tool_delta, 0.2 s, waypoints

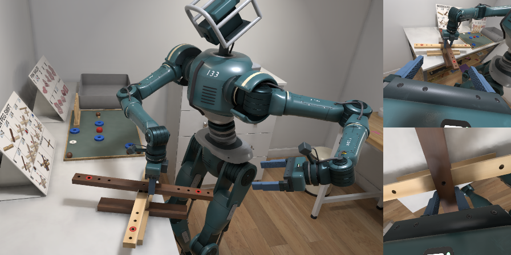R -72 681 884, -4 100 3, 3 -3 100, 36. L 247 493 736, -86 38 36, 39 0 92, 110. Base. Camera 796, 4 44 90, 100 -10 0

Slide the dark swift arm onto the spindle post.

R499499505498502500465 L500500500 B500500500
